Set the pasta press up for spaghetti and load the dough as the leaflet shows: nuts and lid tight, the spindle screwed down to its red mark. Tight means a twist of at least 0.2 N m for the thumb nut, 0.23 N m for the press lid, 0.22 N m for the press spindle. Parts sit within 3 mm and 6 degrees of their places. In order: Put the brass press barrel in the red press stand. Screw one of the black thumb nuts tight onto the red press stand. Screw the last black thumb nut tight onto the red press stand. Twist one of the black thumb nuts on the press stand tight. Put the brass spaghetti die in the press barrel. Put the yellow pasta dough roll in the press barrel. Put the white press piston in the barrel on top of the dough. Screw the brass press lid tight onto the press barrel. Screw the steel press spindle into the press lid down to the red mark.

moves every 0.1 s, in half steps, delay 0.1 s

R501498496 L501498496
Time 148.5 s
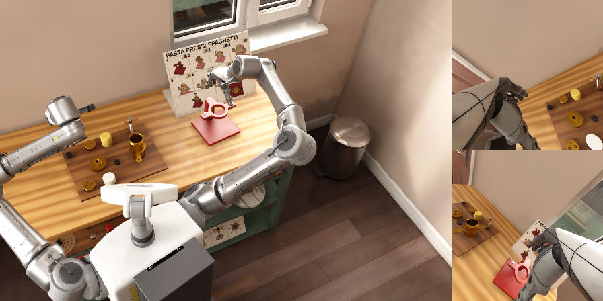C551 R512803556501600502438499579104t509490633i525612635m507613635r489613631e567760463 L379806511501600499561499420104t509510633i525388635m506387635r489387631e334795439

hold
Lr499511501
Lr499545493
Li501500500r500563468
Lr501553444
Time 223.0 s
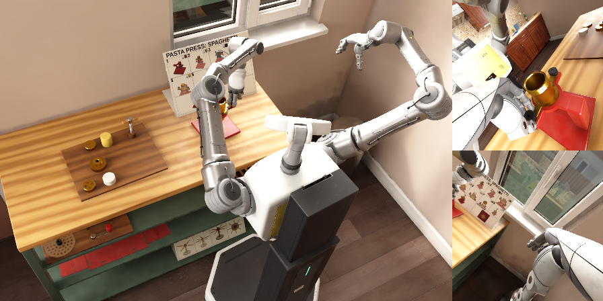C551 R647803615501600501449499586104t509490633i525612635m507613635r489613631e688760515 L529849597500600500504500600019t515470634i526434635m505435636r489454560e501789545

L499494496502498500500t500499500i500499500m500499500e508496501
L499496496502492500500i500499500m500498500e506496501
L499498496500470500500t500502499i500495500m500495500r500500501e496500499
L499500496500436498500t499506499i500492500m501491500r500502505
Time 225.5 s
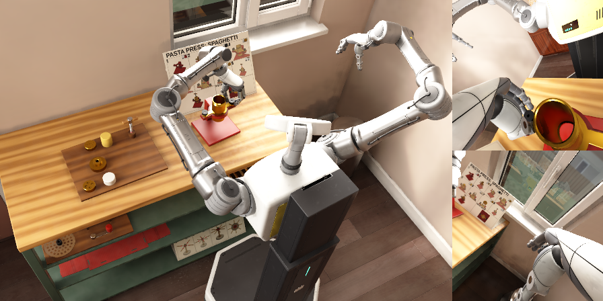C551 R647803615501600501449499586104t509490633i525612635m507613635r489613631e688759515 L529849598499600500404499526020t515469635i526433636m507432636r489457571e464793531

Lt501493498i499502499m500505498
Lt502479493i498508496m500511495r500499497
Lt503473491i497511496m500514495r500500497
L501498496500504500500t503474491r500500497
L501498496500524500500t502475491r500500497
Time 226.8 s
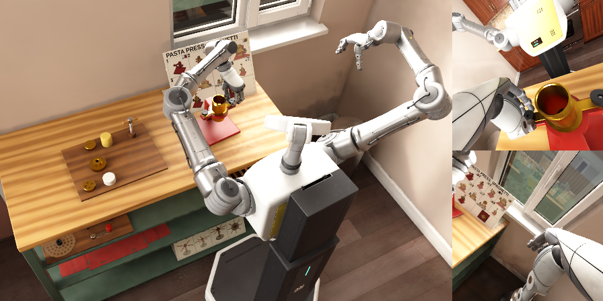C551 R647803615501600501449499586104t509490633i525612635m507613635r489613631e688760515 L529849597499600500424499565015t516467634i526436635m505435635r489455562e475799539

Lt503467486r500499499
L501498494500506500500t503467486
L503498494500528500500t503467486e530504513
L503498494500550500500t503467486
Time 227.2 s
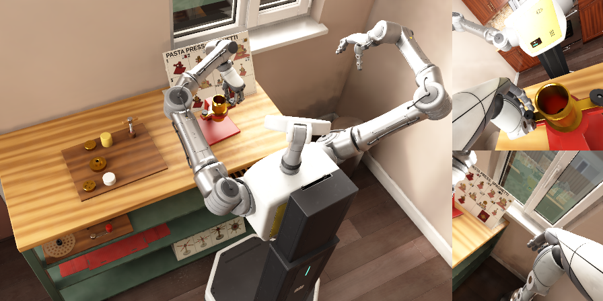C551 R647803615501600501449499586104t509490633i525612635m507613635r489613631e688760515 L529849597499600500426499567015t516466634i526436635m504434635r489454560e477799540

L503498494500560500500t503467486
L501498494500558500500t503467486i496516494e557508523
L499498492500540500500t502467486
Lt502467486
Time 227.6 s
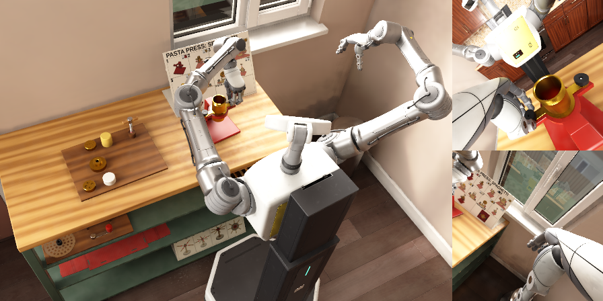C551 R648803615501600501450499586104t509490633i525612635m507613635r489613631e688760514 L529849597500600501457499590015t516467634i526434635m504437635r489454560e486800544

L501498494500506502500t502466486m502512494
Lt502466486
Lt502466486i498518493
Lt502466486
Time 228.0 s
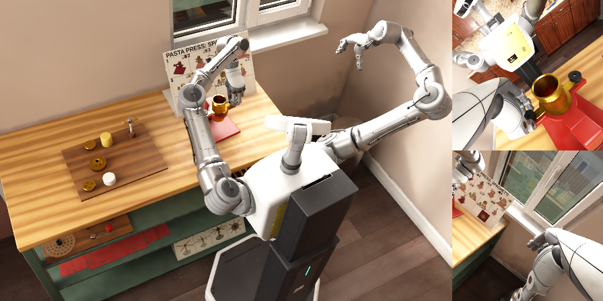C551 R647803615501600501449499586104t509490633i525612635m507613635r489613631e688760514 L529849597500600500460499592016t516467634i525434635m506436635r489454560e487800545

Lt501474491i498513495m500510496
L497496491t500491498i498504499m500503499
Lt500500499i499500500m500499500
L497494493t500500499i500499500
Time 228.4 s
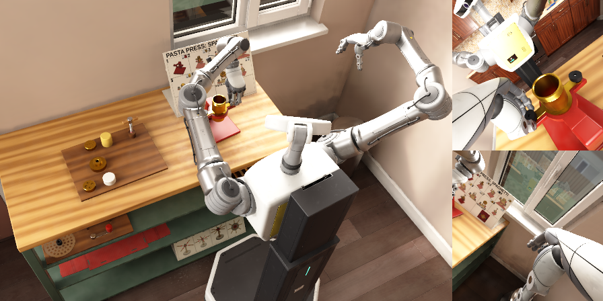C551 R647803615501600501450499586104t509490633i525612635m507613635r489613631e688760515 L529849597499600500460499592017t515469635i525434635m507436635r489454560e487800545

Li500499500m500499500
L499492496502496500500t500499500i500498500m500499500
L501490496500490500500t500501500i500496500m500498500
L501478496t500503500i500493500m500492499r500501503
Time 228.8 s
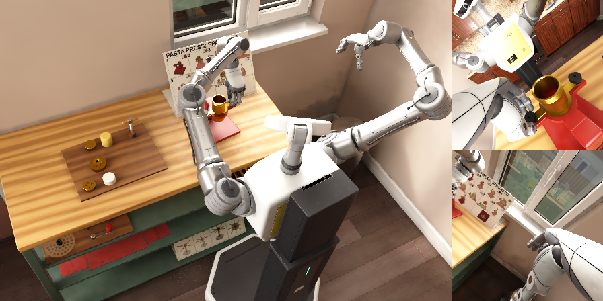C551 R647803615501600501449499586104t509490633i525612635m507613635r489613631e688760515 L529849597499600501460499591022t515472634i525433635m507433635r489454560e486800544

L498466498t499506499i500491500m500489499r500501506
L498450498t499506500i500492500m500491500r500501507
L499438496502496500500t499503500r500501506e515466496
L493444493502480500500r500501505e492464485
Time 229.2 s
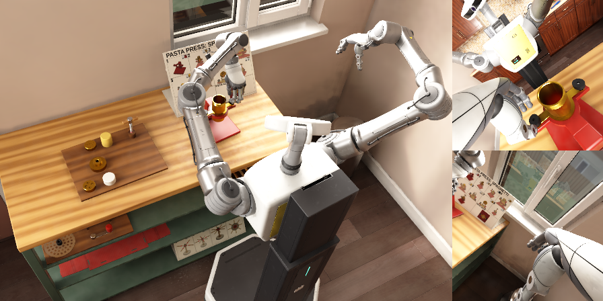C551 R647803615501600501449499586104t509490633i525612635m507613635r489613631e688760515 L529842597499600500457500590038t514477634i525423635m507423635r489455565e487797544

L482458487500458500500r500501504e459472474
L472474482500432500500e421476458
L469482479500410498500e396474438
L469488477500400498500e386486426
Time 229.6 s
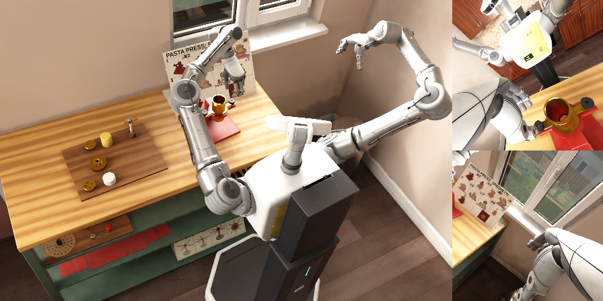C551 R647803615501600501449499586104t509490633i525612635m507613635r489613631e688759515 L527833595498600501432498574040t514478634i525421635m507422635r489456571e478789538

L473488478500398498500
L475490480500398498500
L474494482503398496500e426450400
L473496480503398496500e449432397
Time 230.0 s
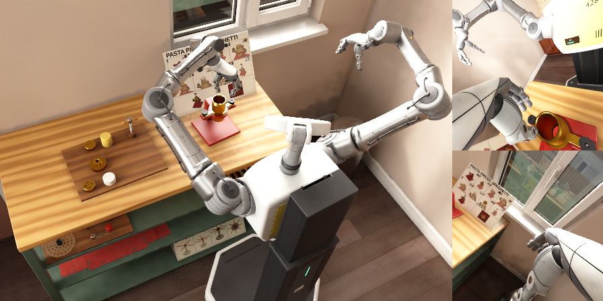C551 R647803615501600501449499586104t509490633i525612635m507613635r489613631e688760515 L521831592497600499400497509040t514478634i525421635m507422635r489456571e457784521

L473496480502398498500e477414399
L475498480502398498500e510396406
L477498480502398498500e551376417
L478500483502404500500e597362432
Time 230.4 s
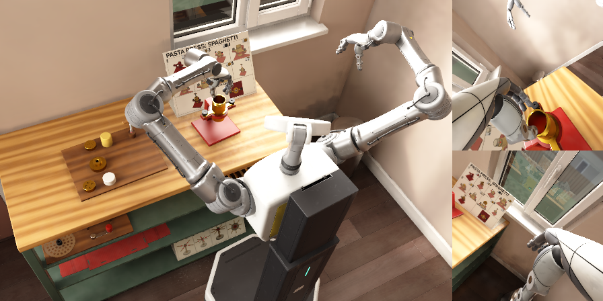C551 R647803615501600501449499586104t509490633i525612635m507613635r489613631e689760515 L514831589499600498427498431040t514478634i525421635m507422635r489456571e455759496

L480500483504410501500
L482502483504420501500
L480498483502430502500e681406483
L480500485500436502500e600456491
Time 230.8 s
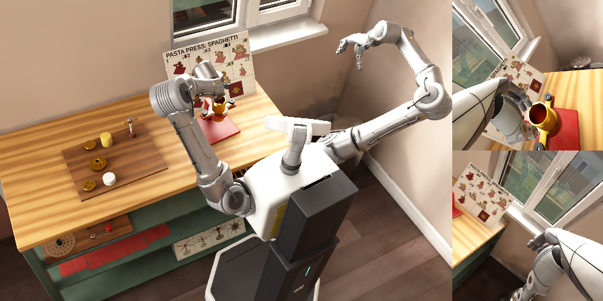C551 R647803615501600501450499586104t509490633i525612635m507613635r489613631e688760515 L511831587501600499475499403040t514478634i525421635m507422635r489456571e480737489

L478504487500430502500e512496500
L472508486502416502500e470516514
L472510484502404500500e467524531
L478512483500400500500e474532551
